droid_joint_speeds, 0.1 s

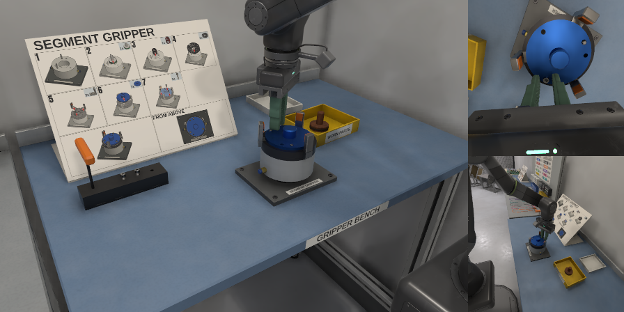R joints -21 30 90 0 60 170, 513 106 117, 0 0 -100, -52 85 0, 20. Torso joints 438. Base. Camera -38 579 459, 72 -48 -51, -55 -84 1

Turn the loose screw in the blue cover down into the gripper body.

[0.00, 0.00, 0.00, 0.00, 0.00, 0.00, 0.78, 0.000, 0.000, 0.000, 0.00]
